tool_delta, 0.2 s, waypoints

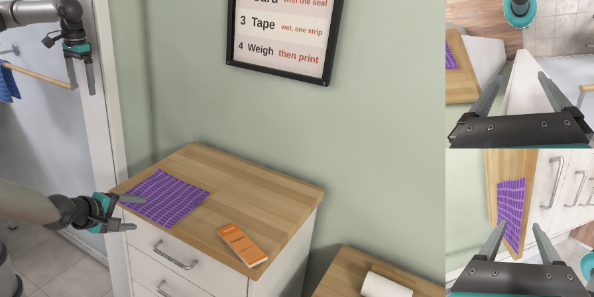R -199 581 723, 48 54 69, -31 84 -45, 58. L -424 396 1099, 0 100 0, -82 0 58, 80. Camera 1617, 1 48 88, 100 -3 0

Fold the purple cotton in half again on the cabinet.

R501494516499500500498 L500500500
